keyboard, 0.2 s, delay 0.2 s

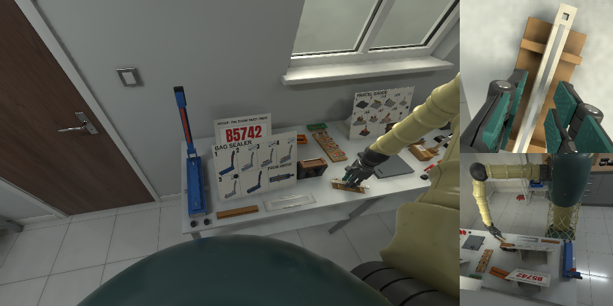R 627 806 496, 0 100 0, 19 0 98, 30. Base. Head -8 49. Camera 848, 0 76 66, 100 0 0

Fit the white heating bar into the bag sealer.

> a1 r1
